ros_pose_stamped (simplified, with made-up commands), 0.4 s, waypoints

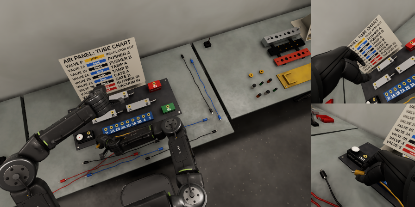R 455 127 88, -11 44 -89, 95 31 4, 4, tips 14 27 104, 13 49 106, 5 38 53, -8 35 47, -18 35 43. L 567 -26 406, 0 0 -100, -100 0 0, 15, tips 13 -20 105, 13 -58 105, 5 -37 62, -8 -33 55, -18 -32 50. Base. Camera 186 -123 1220, 33 -11 -94, -34 -94 -1
right_pose: {position: {x: 0.4553, y: 0.1270, z: 0.0880}, orientation: {x: -0.568, y: -0.789, z: -0.153, w: 0.177}}
right_gripper: {position: 0.0038}
right_thumb: {thumb_x: 0.0143, thumb_y: 0.0267, thumb_z: 0.1042}
right_index: {index_x: 0.0132, index_y: 0.0486, index_z: 0.1056}
right_middle: {middle_x: 0.0055, middle_y: 0.0376, middle_z: 0.0527}
right_ring: {ring_x: -0.0081, ring_y: 0.0350, ring_z: 0.0474}
right_little: {little_x: -0.0183, little_y: 0.0348, little_z: 0.0427}
left_pose: {position: {x: 0.5668, y: -0.0256, z: 0.4065}, orientation: {x: 0.707, y: -0.707, z: -0.001, w: 0.000}}
left_gripper: {position: 0.0148}
left_thumb: {thumb_x: 0.0126, thumb_y: -0.0200, thumb_z: 0.1045}
left_index: {index_x: 0.0131, index_y: -0.0583, index_z: 0.1051}
left_middle: {middle_x: 0.0053, middle_y: -0.0365, middle_z: 0.0623}
left_ring: {ring_x: -0.0083, ring_y: -0.0334, ring_z: 0.0555}
left_little: {little_x: -0.0179, little_y: -0.0325, little_z: 0.0501}
base: {forward: 0.0000, left: 0.0000, turn_left: 0.000}

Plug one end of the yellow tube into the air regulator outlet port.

right_pose: {position: {x: 0.4493, y: 0.1573, z: 0.1248}, orientation: {x: -0.431, y: -0.900, z: -0.036, w: 0.046}}
right_gripper: {position: 0.0000}
right_thumb: {thumb_x: 0.0160, thumb_y: 0.0417, thumb_z: 0.0992}
right_index: {index_x: 0.0156, index_y: 0.0338, index_z: 0.0998}
right_ring: {ring_x: -0.0091, ring_y: 0.0360, ring_z: 0.0464}
right_little: {little_x: -0.0179, little_y: 0.0343, little_z: 0.0431}
left_pose: {position: {x: 0.5667, y: -0.0255, z: 0.4066}, orientation: {x: 0.707, y: -0.707, z: -0.001, w: 0.000}}
left_gripper: {position: 0.0144}
left_thumb: {thumb_x: 0.0128, thumb_y: -0.0204, thumb_z: 0.1038}
left_index: {index_x: 0.0130, index_y: -0.0585, index_z: 0.1051}
left_middle: {middle_x: 0.0052, middle_y: -0.0366, middle_z: 0.0621}
left_little: {little_x: -0.0172, little_y: -0.0325, little_z: 0.0503}
base: {forward: 0.0001, left: -0.0001, turn_left: 0.000}
